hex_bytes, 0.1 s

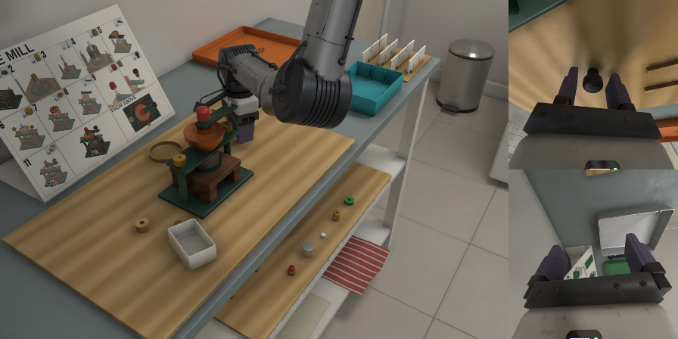R -496 300 600, 0 100 0, 85 0 -53, 94. L -34 634 990, 0 100 0, -42 0 91, 47. Base. Camera 1526, 0 60 80, 100 0 0

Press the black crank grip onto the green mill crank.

80080080080080080000080080180080D805800CCE800800800
